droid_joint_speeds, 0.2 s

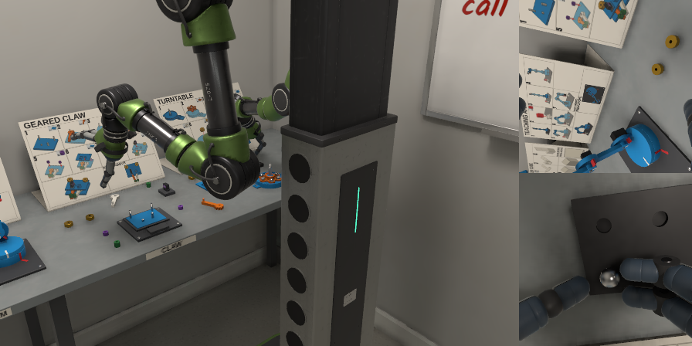R joints 4 24 56 -41 -81 -85, 597 -331 21, 0 0 -100, 4 100 0, 22, tips 0 -20 129, 12 19 131, -12 19 131. L joints 19 -16 133 1 -100 -4, 464 341 232, 80 21 -56, -54 -14 -83, 126, tips 0 75 145, 12 -74 147, -12 -74 147. Torso joints 686. Base. Camera -733 751 692, 70 -59 -39, -65 -76 -1

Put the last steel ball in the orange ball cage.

[0.00, 0.02, -0.09, -0.01, 0.05, 0.05, 0.83, 0.000, 0.000, 0.000, 0.000, 0.000, 0.000, 0.000, 0.000, 0.000, 0.00, 0.00, 0.00, 0.00, 0.00, 0.00, 0.00, 0.000, 0.000, 0.000, 0.000, 0.000, 0.000, 0.000, 0.000, 0.000, 0.000, 0.000, 0.000, 0.00]
